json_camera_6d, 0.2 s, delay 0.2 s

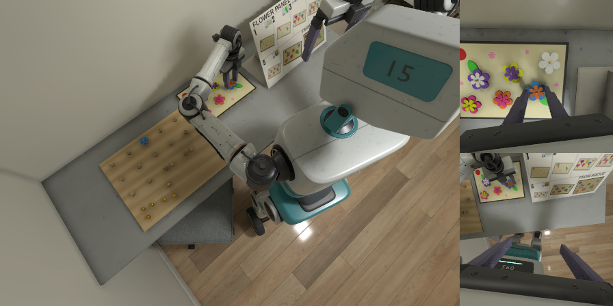R 288 -316 708, 2 35 94, 90 -41 13, 128. L 5 -325 1079, 2 35 94, 64 -72 26, 44. Base. Camera 930, -2 -35 -94
{"right": {"position": [0.288, -0.316, 0.708], "rotation": [-0.426, -0.844, 0.327, 0.904, -0.405, 0.134], "gripper": 0.128}, "left": {"position": [0.005, -0.325, 1.079], "rotation": [-0.766, -0.597, 0.239, 0.643, -0.720, 0.260], "gripper": 0.044}, "base": [0.000, 0.000, 0.000]}

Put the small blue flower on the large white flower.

{"right": {"position": [0.288, -0.316, 0.708], "rotation": [-0.426, -0.844, 0.327, 0.904, -0.405, 0.134], "gripper": 0.128}, "left": {"position": [-0.009, -0.325, 1.052], "rotation": [-0.771, -0.591, 0.237, 0.636, -0.725, 0.263], "gripper": 0.044}, "base": [0.000, 0.000, 0.000]}
